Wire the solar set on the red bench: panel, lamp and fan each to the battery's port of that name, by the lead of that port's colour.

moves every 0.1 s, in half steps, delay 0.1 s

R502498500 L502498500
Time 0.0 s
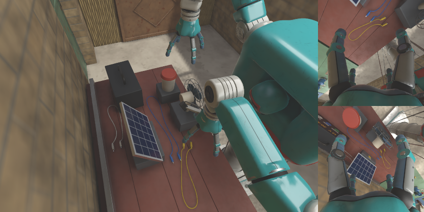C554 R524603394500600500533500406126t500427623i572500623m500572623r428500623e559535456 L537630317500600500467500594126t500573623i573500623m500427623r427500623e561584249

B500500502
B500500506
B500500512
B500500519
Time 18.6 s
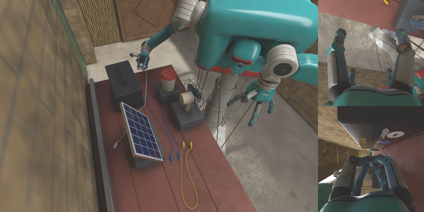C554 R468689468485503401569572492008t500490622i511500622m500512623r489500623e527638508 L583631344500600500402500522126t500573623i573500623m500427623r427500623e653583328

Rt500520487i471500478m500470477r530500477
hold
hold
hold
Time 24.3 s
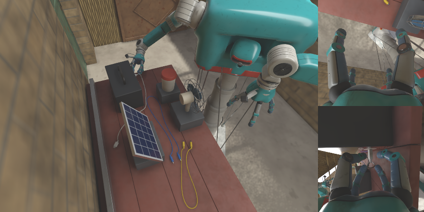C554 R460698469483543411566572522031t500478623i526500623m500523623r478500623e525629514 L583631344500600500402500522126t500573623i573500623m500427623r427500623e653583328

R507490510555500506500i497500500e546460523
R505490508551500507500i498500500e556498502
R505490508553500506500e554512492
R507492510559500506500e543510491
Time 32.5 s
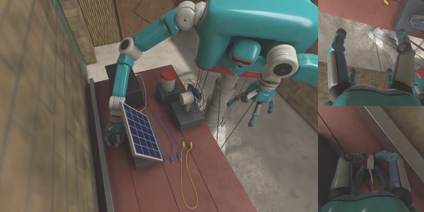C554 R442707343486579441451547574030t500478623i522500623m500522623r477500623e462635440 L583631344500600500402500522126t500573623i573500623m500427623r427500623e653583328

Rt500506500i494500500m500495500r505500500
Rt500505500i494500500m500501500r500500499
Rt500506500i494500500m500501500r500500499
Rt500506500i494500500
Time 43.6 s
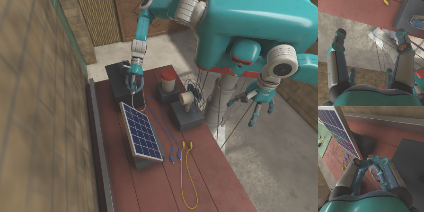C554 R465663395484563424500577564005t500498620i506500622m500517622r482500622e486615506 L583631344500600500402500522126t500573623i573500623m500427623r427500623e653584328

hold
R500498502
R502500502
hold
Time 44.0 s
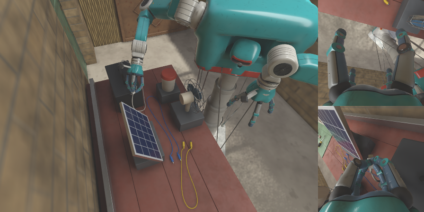C554 R465664395484563424500577564005t500498620i506500622m500517622r482500622e486615506 L583631344500600500402500522126t500573623i573500623m500427623r427500623e653584328

hold
R500496500
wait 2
R500496500
R500498498 B500500499
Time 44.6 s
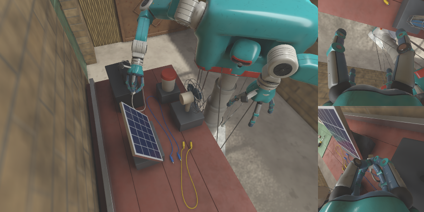C554 R466664395484563424500577564005t500498620i506500622m500517622r482500622e486615506 L583631344500600500402500522126t500573623i573500623m500427623r427500623e653584328

R500498496 B499500498
L498496502 B499500496
R502496498 L496496502500502500500 B499500494
R502496496 L494496502 B499500492
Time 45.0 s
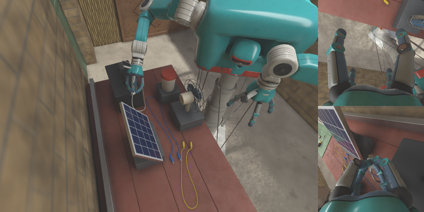C554 R466664395483563425500577564005t500498620i506500622m500517622r482500622e486616506 L583631344500600500403500523126t500573623i573500623m500427623r427500623e652584329

R502496494 L494496504500502500500 B499500491
R501496492500498500500 B498499490
R501498488500496500500 L498498504 B498499490
R501498484500496500500 L498498502 B498499490
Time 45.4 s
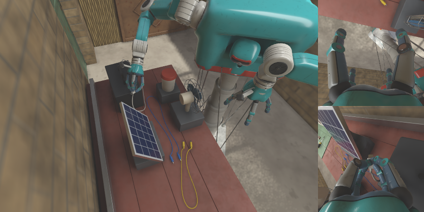C554 R465664396482564425501576564005t500498620i506500622m500517622r482500622e487617507 L580630345500600500403500526126t500573623i573500623m500427623r427500623e650583328

R501498480500496500500 L496498502 B497498489
R501498480 L496498504 B497498487
R503498482500496500500 L496498504500502500500 B497498486
R502498478e477504480 L496498502 B497497486
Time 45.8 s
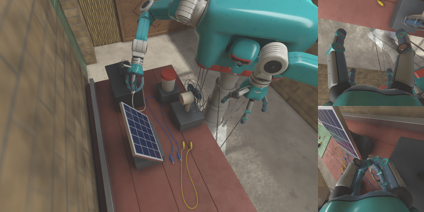C554 R465664397482564425502577564005t500498620i506500622m500517622r482500622e486619508 L577631347500600500404500529126t500573623i573500623m500427623r427500623e646584328

R502496474500496500500e476504478 L496498502 B497497484
R502496474500494500500e478508477 L496496504 B496496482
R502498472500494500500e478510475 L494496504498502500500 B496496481
R502498472498496500500 L494496504 B496495479
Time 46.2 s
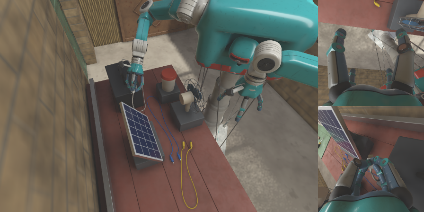C554 R465664397482564425501576565005t500498620i506500622m500517622r482500622e485621509 L574631350500600500406500533126t500573623i573500623m500427623r427500623e642583328

R502498470500494500500 L494498504500502500500 B496495479
R504496468500494500500 L496498504 B496494476
R504496466500494500500 L494498504 B496494475
R504496464500494500500 L494496504 B496493474
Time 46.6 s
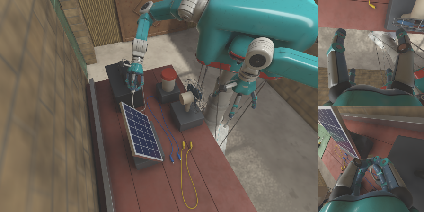C554 R465664398482563425502577564005t500498620i506500622m500517622r482500622e485624510 L570631353500600500408500539126t500573623i573500623m500427623r427500623e636583328

R503496462500494500500 L494496504500502500500 B496493474
R503498460500492498500 L496496502 B495492473
R503496458500492500500 L496496502 B495491472
R503494458500492500500 L496496506 B495491469
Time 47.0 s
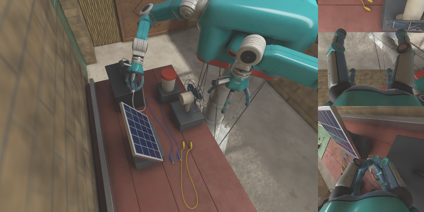C554 R465664398482564425502576564005t500498620i506500622m500517622r482500622e485626511 L565631357500600500411500545126t500573623i573500623m500427623r427500623e630583328

R503498460500494500500 L494496506500502500500 B495490469
R503498454500492500500 L494498502 B495490469
R505496452500492500500 L496498502 B494489468
R505496452500490500500 L498498502 B494488468
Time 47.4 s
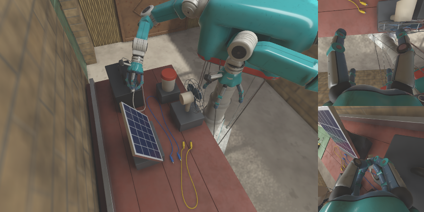C554 R464664400481564425503576565005t500498620i506500622m500517622r482500622e486629511 L560631363500600500414500552126t500573623i573500623m500427623r427500623e624583329

R507496451498490500500 L498496504 B494488465
R505496452498492500500 L496496506 B494487467
R505496450500492500500e473508454 L496496504 B494486466
R504496448500490500500 L496496504 B493485465
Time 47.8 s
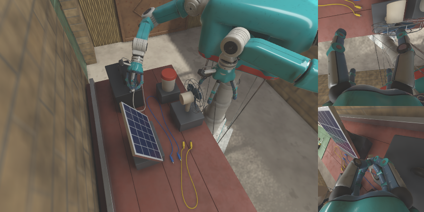C554 R464664400480563425503577564005t500498620i506500622m500517622r482500622e487632512 L556631368500600500418500558126t500573623i573500623m500427623r427500623e616583330

R504496448500490500500 L496498504500502500500 B493485464
R507496449500490500500 L496496506 B493484461
R505496452500492500500 L496496506 B493483463
R504496446500490500500 L496498502 B493482463
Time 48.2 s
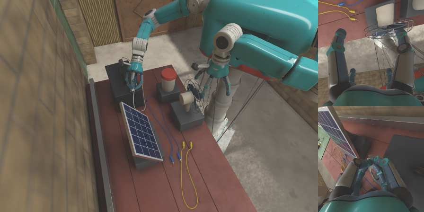C554 R464664400481563425503577564005t500498620i506500622m500517622r482500622e490634511 L552630374500600500423500564126t500573623i573500623m500427623r427500623e609583332

R504498446500490500500 L498498504 B493481463
R504498444500490500500 L498498502 B492480464
R506496445500490500500 L498496504 B492480462
R507494449500490500500 L498496506 B492479460
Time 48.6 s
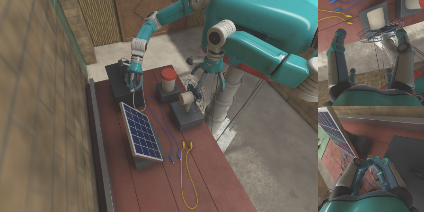C554 R464664399481564425503576564005t500498620i506500622m500517622r482500622e493636510 L549631380500600500428500569126t500573623i573500623m500427623r427500623e603583334

R505496452500492500500 L497496508 B492478461
R504496448500490500500 L496496504 B492477461
R506496447500490500500 L498496504 B492476461
R506496445500490500500 B492475462
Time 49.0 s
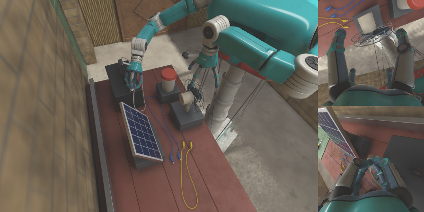C554 R463664401480564426503576564005t500498620i506500622m500517622r482500622e497637509 L545631387500600500434500575126t500573623i573500623m500427623r427500623e596583337

R506496445498490500500 L500496504 B492474462
R506496447498490500500 L498496504 B491473463
R507496449500490500500 L498498504 B491472463
R507496451500492500500 L500498506 B491472459
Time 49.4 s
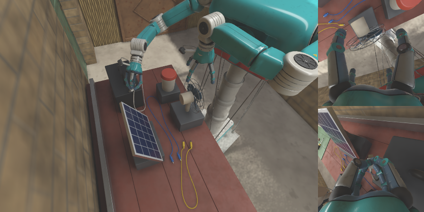C554 R464664399482563425503577564005t500498620i506500622m500517622r482500622e501637507 L543630393501600500439500579126t500573623i573500623m500427623r427500623e590583340

R503496458500494502500 L499498508500502502500 B492471461
R505496454500492502500 B492470463
R507496449500490500500 L500498502500500500500 B492468467
R508496445500490500500 L502496498500498500500 B491468466
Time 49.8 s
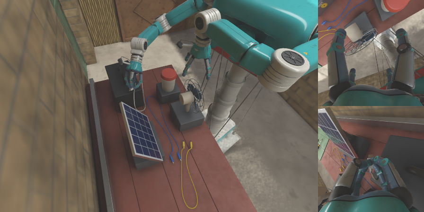C554 R463664401480563425503577564005t500498620i506500622m500517622r482500622e505637506 L541631400500600500446500584126t500573623i573500623m500427623r427500623e584583343

R509496449500490500500 L502496502500498500500 B491467466
R509496457500492500500 L502496506 B492466463
R504498464500494500500 L499498508 B492465466
R503498456500492500500 L498498502 B492464473
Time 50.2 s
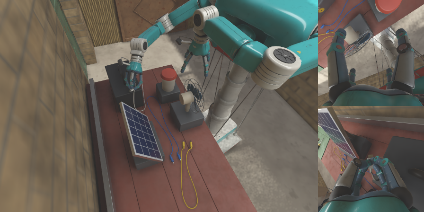C554 R463664402480564426504576564005t500498620i506500622m500517622r482500622e509636503 L540630406500600500451500587126t500573623i573500623m500427623r427500623e579583346

R508494447500490500500 L504496496500498500500 B491463470
R509494459500492500500 L506496502 B492463471
R508494463498492500500 B492462469
R502500470500494500500 L496498506 B492461474
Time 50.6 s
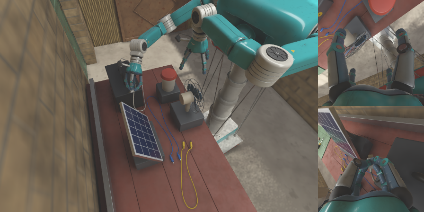C554 R463664401480564426504576565005t500498620i506500622m500517622r482500622e512634501 L540630411500600500455500589126t500573623i573500623m500427623r427500623e575583348

R505498460500492502500 L498498498500498500500 B492460476
R509496461500492502500 B492460475
R508494469500494500500 B492459477
R506496472500496500500 B492458477
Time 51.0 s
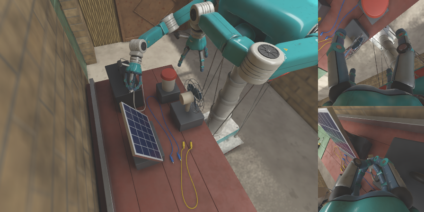C554 R463664398482564425502577564005t500498620i506500622m500517622r482500622e515632498 L539630414500600500458500591126t500573623i573500623m500427623r427500623e572583350

R504498474500496500500 L500498502 B493458478
R506496474500494500500 L502498502500498500500 B493457479
R506498474500494500500 L502498500 B493456487
R510496465500494500500 L504496494500498500500 B493455488
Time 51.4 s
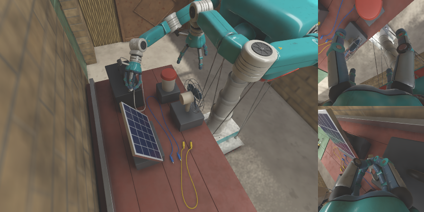C554 R463664399482564425503576564005t500498620i506500622m500517622r482500622e518631495 L538631417500600500461500592126t500573623i573500623m500427623r427500623e569583352

R506496474500496500500 L504496496500498500500 B493455485
R505496484500496500500 B493455487
R503496490 B494454487
R505496490 B494454487
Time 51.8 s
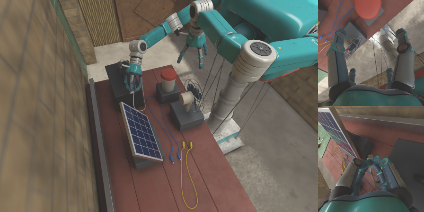C554 R464664397483564425502576565005t500498620i506500622m500517622r482500622e520629493 L539630418500600500462500592126t500573623i573500623m500427623r427500623e567583353

R501498490500498500500 L502498500 B495453493
R505496482500496500500 L504498494500496500500
R505496486 B495453497
R507496485500496502500 L504498496
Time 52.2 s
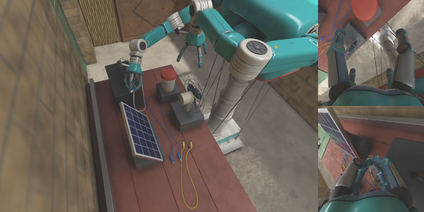C554 R463664397482564425502576565005t500498620i506500622m500517622r482500622e520628491 L539631419500600500463500593126t500573623i573500623m500427623r427500623e567583353

R507496489
R500498504500500500500 L502496502
R500498506
R502496500 L502496500
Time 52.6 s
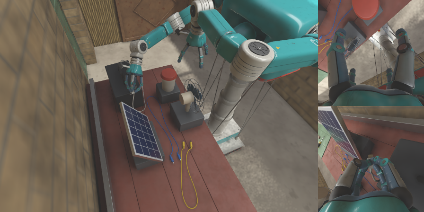C554 R464664397483564425501576565005t500498620i506500622m500517622r482500622e521628491 L539631419500600500463500593126t500573623i573500623m500427623r427500623e567583353

R506496494 L504498496500498500500
R505496492
R502498496500498500500
hold
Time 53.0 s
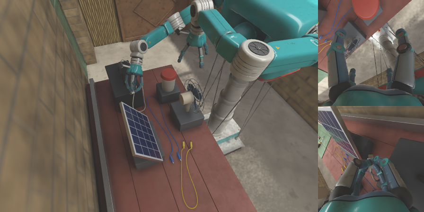C554 R464664396483564425501576565005t500498620i506500622m500517622r482500622e522628490 L539631419500600500462500592126t500573623i573500623m500427623r427500623e567583353

R502496500
R502496500 B500500500
hold
R498498502
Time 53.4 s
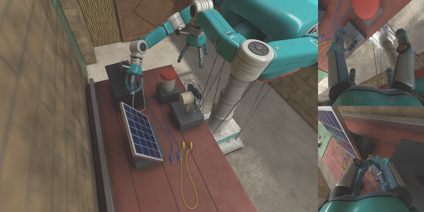C554 R465663393485564424500577564005t500498620i506500622m500517622r482500622e521628489 L539630418500600500461500592126t500573623i573500623m500427623r427500623e567583352

R503496512500502500500 L500496506500502500500
R505494510
R504496498500498500500 L504496500500498500500
R501498490 L502498494
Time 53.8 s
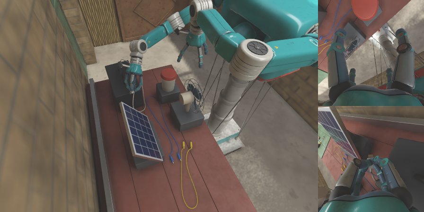C554 R464664397483564425501576565005t500498620i506500622m500517622r482500622e521628491 L539630420500600500463500593126t500573623i573500623m500427623r427500623e567583353

hold
hold
hold
hold
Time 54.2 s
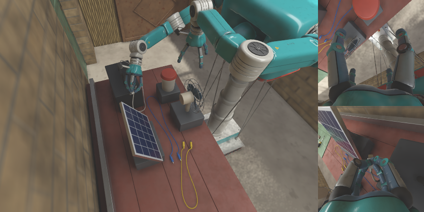C554 R464664396484564425501576565005t500498620i506500622m500517622r482500622e522628490 L539630419501600500462500592126t500573623i573500623m500427623r427500623e567583353

hold
L500498500
hold
hold
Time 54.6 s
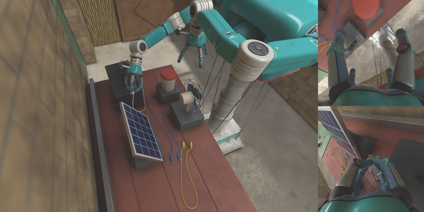C554 R464664396484564425501576565005t500498620i506500622m500517622r482500622e522628490 L539631419501600500462500592126t500573623i573500623m500427623r427500623e567583353

hold
hold
hold
hold
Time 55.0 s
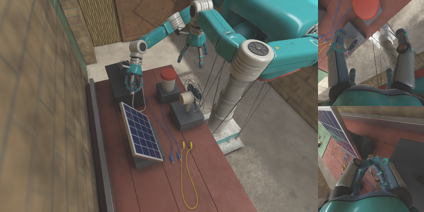C554 R464664396484564425501576565005t500498620i506500622m500517622r482500622e522628490 L539631419501600500462500592126t500573623i573500623m500427623r427500623e567583353

hold
hold
R521492519507496491500
R545488539517494481500 L500500502500498502500t500496500i496500500m500504500r504500500
R561482568530494474500 L487512509504486502500t500495500i495500500m500505500r505500500
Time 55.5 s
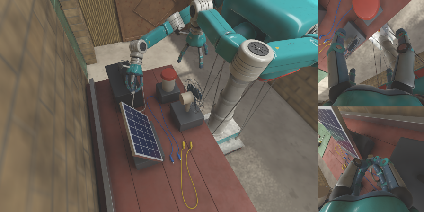C554 R467663398488567427503574568005t500498620i506500622m500517622r482500622e520627494 L539631419501600500462500592126t500573623i573500623m500427623r427500623e567583353

R568480592540496473500 L469528516510470503500t500495500i495500500m500505500r505500500
R565482606549504479500 L449548519514450505500t500496500i496500500m500504500r504500500
R562486612553512484500 L435566520519436507500t500497500i496500500m500504500r504500500
R556492614554520494500e492478561 L429574519521432509500t500497500i496500500m500504500r504500500
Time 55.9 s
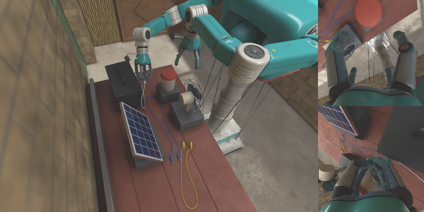C554 R481661419500587451515548586005t500498620i506500622m500517622r482500622e517622508 L530639422497600508438492578119t500566623i566500623m500434623r434500623e566590355

R554498617554526504500 L425576513521432513500t500497500i496500500m500504500r504500500
R554512615551534515500 L431562511519444515500t500497500i496500500m500504500r504500500
R555526608546540523500 L443544510517458515500t500497500i496500500m500504500r504500500
R566548592534540528500 L468524504511476509500t500497500i496500500m500504500r504500500
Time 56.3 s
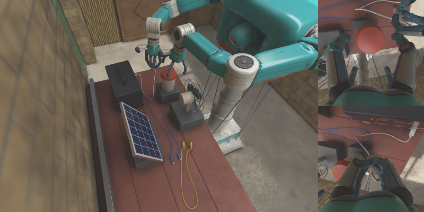C554 R492663444488599488534515593005t500498620i506500622m500516622r482500622e517620521 L514654425483597518412477541110t500562623i561500623m500439623r439500623e566601357

R575566571522538531500 L492506503t500497500i496500500m500504500r504500500
R583578544508530526500 Lt500497500i496500500m500504500r504500500
R594584522497522520500e531550512 Lt500497500i496500500m500504500r504500500
R598582497493512517500e520538493 Lt500497500i496500500m500504500r504500500
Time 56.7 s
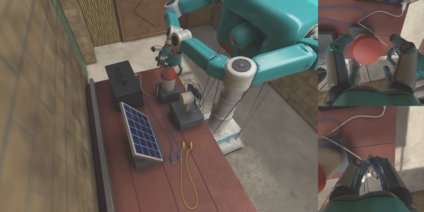C554 R508678458468594506554513583005t500498620i506500622m500516622r482500622e524629527 L512656426479596520410473534102t500559623i557500623m500443623r443500623e566602357

R597576477489502515500m500464469e516540473 Lt500497500i496500500m500504500r504500500
R593564458487492519500e509534449 Lt500497500i496500500m500504500r504500500
R585548446488486523500e499520426 Lt500497500i496500500m500504500r504500500
R566528439488482525500e490504412 Lt500496500i496500500m500505500r505500500
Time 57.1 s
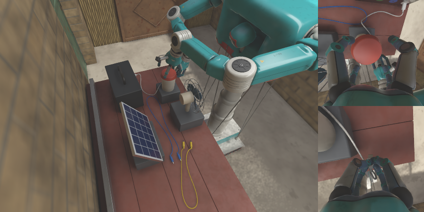C554 R528694451455589498550527582005t500498620i506500622m500516622r482500622e525636517 L512656426479596520410473534094t500555623i552500623m500447623r448500623e566602357

R554514438488480525500e479474391 Lt500496500i495500500m500505500r505500500
R544500441488482523500e473448374 Lt500496500i495500500m500505500r505500500
R533494452489484519500e482444381 L500496500t500497500i495500500m500505500r505500500
R518494473493492511500e493466428 Lt500497500i495500500m500505500r505500500
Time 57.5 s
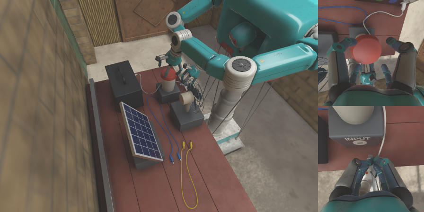C554 R538696438441579483532543584004t500498620i506500622m500516622r483500622e521628492 L512656426479596520410473534084t500551623i547500623m500453623r453500623e566602357

Lt500497500i495500500m500505500r505500500
R504496502 Lt500497500i495500500m500505500r505500500
Rr536500470 Lt500496500i495500500m500505500r505500500
Lt500495500i495500500m500505500r505500500
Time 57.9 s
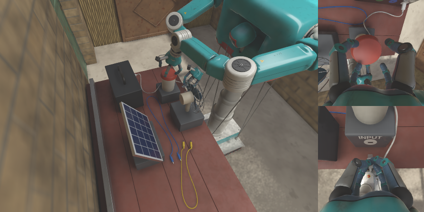C554 R540696436439576480529546584004t500498620i506500622m500516622r483500621e521626489 L511656426479596520410473534075t500547623i542500623m500458623r458500623e566602358

Lt500495500i495500500m500505500r505500500
L502494502t500495500i495500500m500505500r505500500
R502496502 L504492502t500495500i495500500m500505500r505500500
Lt500495500i495500500m500505500r505500500
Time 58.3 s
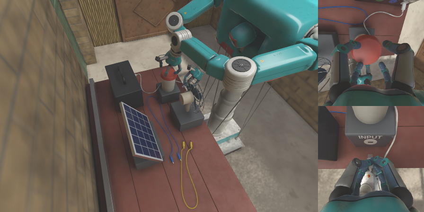C554 R540696436439577480529546584004t500498620i506500622m500516621r483500621e521626489 L512656426479596520410473534064t500541623i537500623m500463623r463500623e566602357

Lt500495500i495500500m500505500r505500500
Lt500495500i494500500m500506500r506500500
Lt500495500i494500500m500506500r506500500
Lt500494500i494500500m500506500r506500500
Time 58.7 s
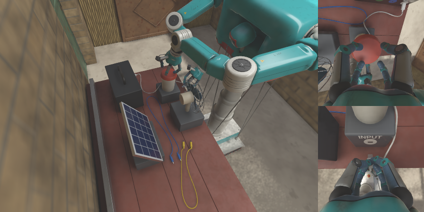C554 R540696436439577480529546584004t500498620i506500622m500516621r483500621e521626489 L512656426479596520410473534053t500535623i531500623m500469623r469500623e566602357

Lt500494500i494500500m500506500r506500500
L502498500t500494500i494500500m500506500r506500500
R486498495500502500500e495486490 L500506498t500494500i494500500m500506500r506500500
R467502488500506502500e491470483 L496516496t500494500i494500500m500506500r506500500
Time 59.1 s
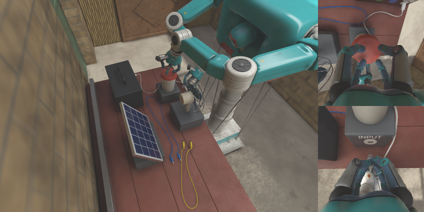C554 R539696436439577480530545584004t500498620i506500622m500516621r483500621e520625488 L512656426479596520410473534039t500528623i524500623m500476623r476500623e566602357

R465500486e491468481 L498518498t500494500i494500500m500506500r506500500
R475498490500502500500e493474486 L500514500t500494500i494500500m500506500r506500500
R486498495e495480488 L502512502t500494500i494500500m500505500r506500500
R490496497e495482488 L502512502t500494500i494500500m500503501r506500500
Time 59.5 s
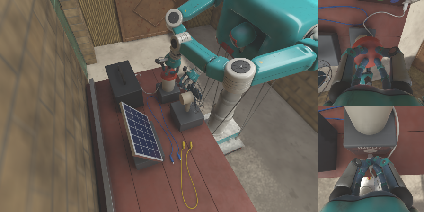C554 R533697433438576482531546583004t500498620i506500622m500516621r483500621e519619485 L511659425479596520410473534022t500521623i517500623m500485622r482500624e567603358

R492496497e497488492 L502514500t500494499i495500500m500502501r506500499
R494498498 L500514500500500500500t500494500i497500501m500502502r506500500
R496498500 Lt500495500i498500502m500501502r506500500
R496498500 Lt500495500i499500502m500501502r505500500
